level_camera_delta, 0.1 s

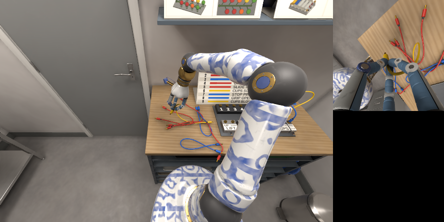R 42 532 474, -22 97 -10, 88 25 40, 3, tips 0 -10 147, 7 4 146, -8 8 148. Base. Head 0 50. Camera 734, 0 77 64, 100 0 0

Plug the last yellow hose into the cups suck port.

R497478525500524501497t500506497i500500500m505489495
